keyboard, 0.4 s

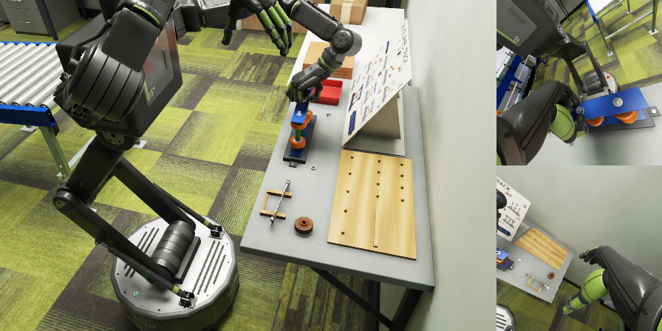R 4 318 707, 0 100 0, 96 0 -27, 96, tips 15 -12 123, 21 106 124, 4 106 125, -13 107 122, -28 104 102. L 147 658 1018, 0 100 1, 100 0 3, 10, tips 18 -29 106, 18 -65 108, 6 -44 73, -10 -40 65, -22 -39 58. Base. Camera 1599, -2 67 75, 100 3 0

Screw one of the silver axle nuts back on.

R> w1 L> d3 f1 w2 q50 little 0 0 1
